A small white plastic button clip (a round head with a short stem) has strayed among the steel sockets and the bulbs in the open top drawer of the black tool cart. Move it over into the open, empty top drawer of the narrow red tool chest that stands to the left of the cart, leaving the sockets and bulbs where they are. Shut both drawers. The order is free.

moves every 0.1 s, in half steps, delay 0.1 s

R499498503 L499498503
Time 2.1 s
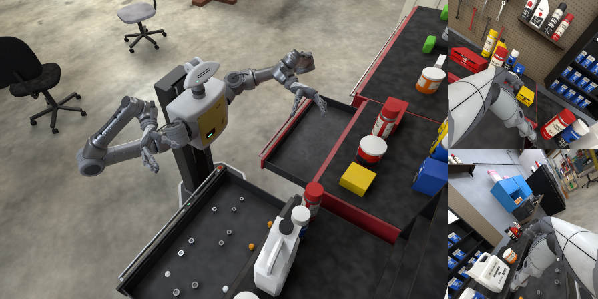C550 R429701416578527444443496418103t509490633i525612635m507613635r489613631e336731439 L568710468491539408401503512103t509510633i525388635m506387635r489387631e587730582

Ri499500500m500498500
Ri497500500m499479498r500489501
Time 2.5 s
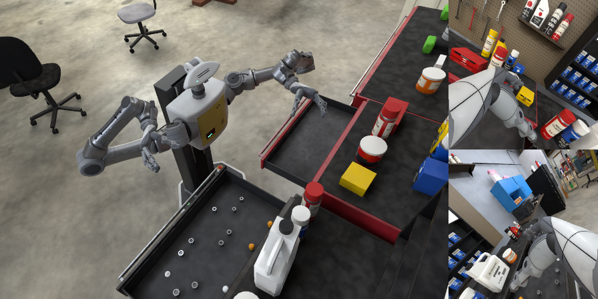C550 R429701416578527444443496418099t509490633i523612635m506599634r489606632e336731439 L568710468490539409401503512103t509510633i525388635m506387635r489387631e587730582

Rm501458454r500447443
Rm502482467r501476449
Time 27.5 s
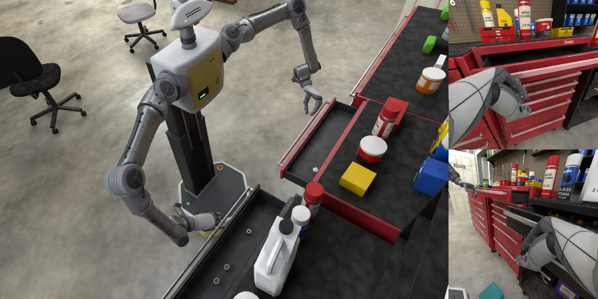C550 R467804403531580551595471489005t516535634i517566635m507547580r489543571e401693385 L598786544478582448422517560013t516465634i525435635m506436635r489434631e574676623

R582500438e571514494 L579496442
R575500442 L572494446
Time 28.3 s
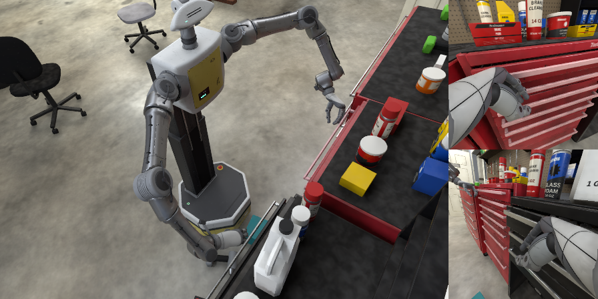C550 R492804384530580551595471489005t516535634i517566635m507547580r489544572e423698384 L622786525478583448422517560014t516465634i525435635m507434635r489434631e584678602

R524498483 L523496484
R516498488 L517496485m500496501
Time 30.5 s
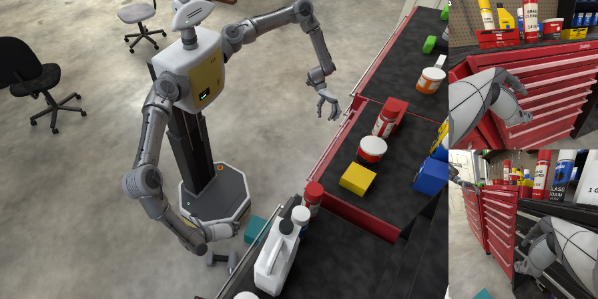C550 R481800393530581551595471489027t514521634i516581635m507547580r490543571e412691383 L611781534480583448421518559052t514479635i525420636m505401634r489419631e578674616

R459472532t498489500i500511500 L454474533t498511499i500489499m500500501r500489500
R479484515t498489500i500511500 L476486515t498511499i500489500m500493500r500489500
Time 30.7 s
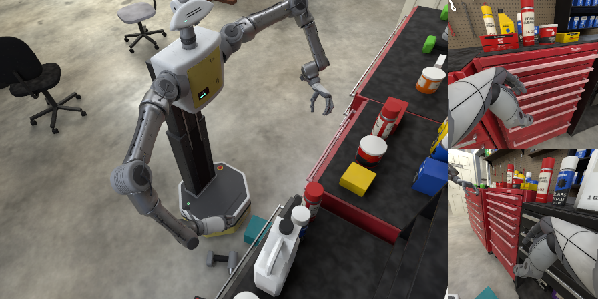C550 R474796398530581551595471489037t513514634i516588635m507547580r490543571e406686384 L604777539480583448421518559058t513485634i525413636m506408635r489412631e574670622

Rt498489500i500511500 L490496504t498511500i500489500m500491500r500489500
Rt498489500i500511500 Lt498511500i500489500m500489500r500489500
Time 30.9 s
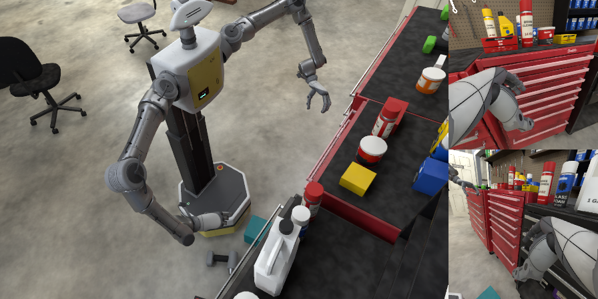C550 R471794400530581551595471489048t511507634i516595636m507547580r490543571e403684384 L601775541480583448421518559070t512492634i525406635m506405635r489405632e572668625

Rt498489500i500511500 Lt498511500i500490500m500489500r500489500
Rt498490499i500509499 Lt498510499i500489500m500489500r500490500
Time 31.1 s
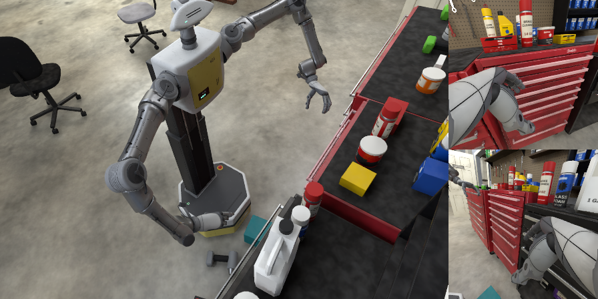C550 R471794400530580551595471490059t510500634i516603636m507547580r490543571e403684384 L601775541479583448421518559084t510500634i525398635m506399635r489398632e572668625

Lt499507499r500493500
R495496503 L496498505
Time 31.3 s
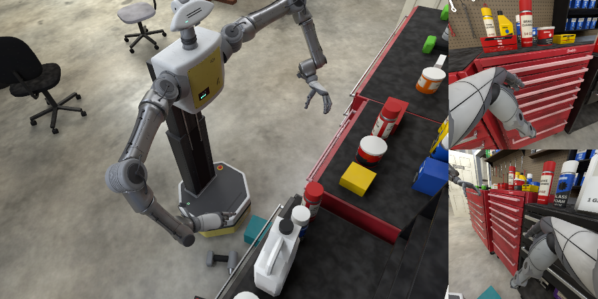C550 R471794400530580552595471490069t509492634i516610635m507547580r490543571e403684384 L601775541479583448421517559099t509507634i525391635m506391635r489391632e572668625

R495496503
R495496503 L498498504
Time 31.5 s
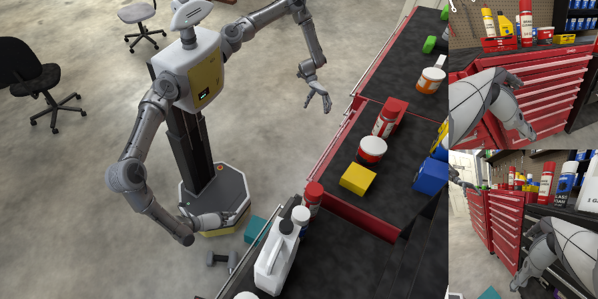C550 R471794400530580552595471490073t509490633i516612634m507547580r490543571e403684384 L601775541479583448421517559103t509510633i525388635m506388635r489388632e572668625

hold
R498498501
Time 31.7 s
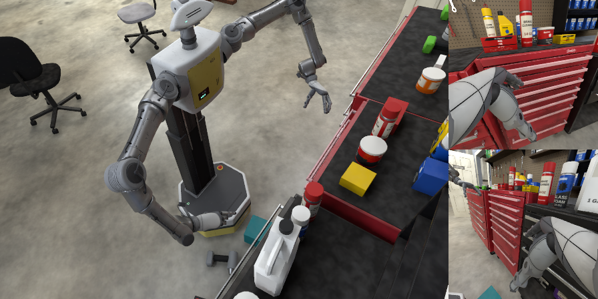C550 R471794401530580552595471490073t509490633i516612634m507547580r490543571e403684384 L601775542479583448421517559103t509510633i525388635m506388635r489387632e572668625

hold
hold
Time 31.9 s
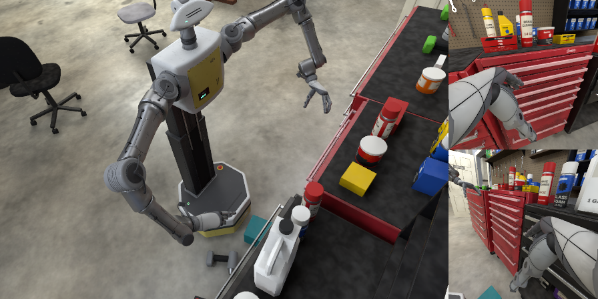C550 R471794401530580552595471490073t509490633i516612634m507547580r490543571e403684384 L601775542479583448421517559103t509510633i525388635m506388635r489387632e572668625

hold
hold
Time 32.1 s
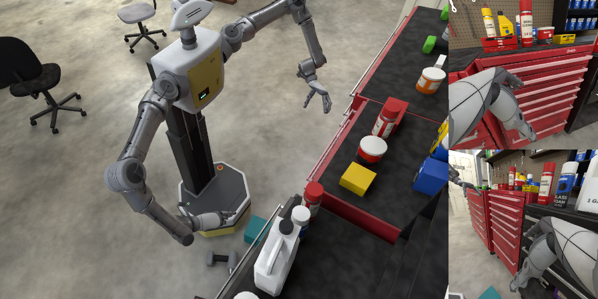C550 R471794400530580552595471490073t509490633i516612634m507547580r490543571e403684384 L601775542479583448421517559103t509510633i525388635m506388635r489387632e572668625

hold
hold
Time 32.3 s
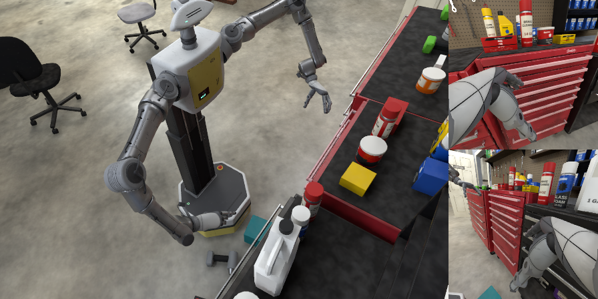C550 R471794400530580552595471490073t509490633i516612634m507547580r490543571e403684384 L601775542479583448421517559103t509510633i525388635m506388635r489387632e572668625

hold
hold
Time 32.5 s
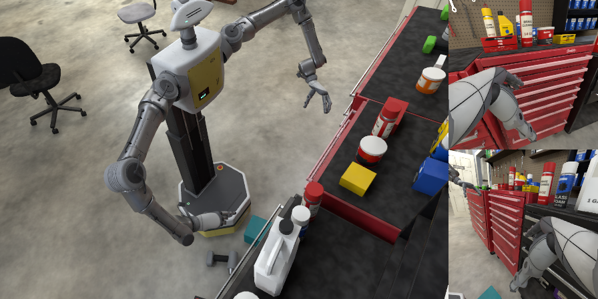C550 R471794400530580552595471490073t509490633i516612634m507547580r490543571e403684384 L601775542479583448421517559103t509510633i525388635m506388635r489387632e572668625

done
